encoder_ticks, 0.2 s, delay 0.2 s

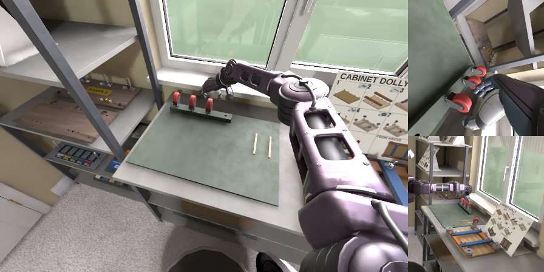R joints 89 31 -105 46 118 -38 -64, 707 -213 125, 35 -22 -91, 51 86 -2, 50, tips 13 8 104, 18 70 105, 4 71 105, -10 71 102, -23 73 91. Torso joints 585. Base. Head -15 49. Camera 127 -22 563, 63 -17 -76, -26 -97 0
3062,2399,848,2570,3396,1614,1321,50,13,8,104,18,70,105,4,71,105,-10,71,102,-23,73,91,585,0,0,2048,1878,2605

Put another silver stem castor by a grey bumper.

3063,2390,824,2574,3373,1647,1379,50,13,8,104,18,70,105,4,71,105,-10,71,102,-23,73,91,585,0,0,2048,1879,2605
